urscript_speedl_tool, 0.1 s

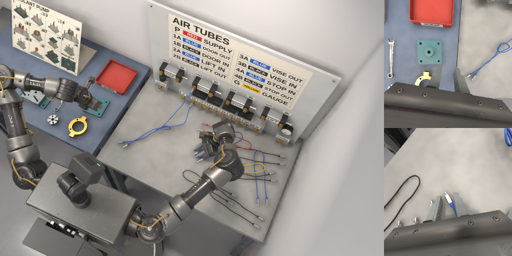R 100 1675 687, -61 78 -17, -26 0 97, 28. L -376 1491 845, 20 94 29, 82 0 -57, 28. Base. Camera 1692, 4 90 44, 100 -5 0

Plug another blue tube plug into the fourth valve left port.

speedl(in_tool([-0.001, 0.000, 0.004, 0.00, 0.00, 0.00]), a=5) # right
rq_move(191) # right
speedl(in_tool([0.000, 0.000, 0.000, 0.00, 0.00, 0.00]), a=5) # left
rq_move(190) # left
set_base([0.000, 0.000, 0.00])
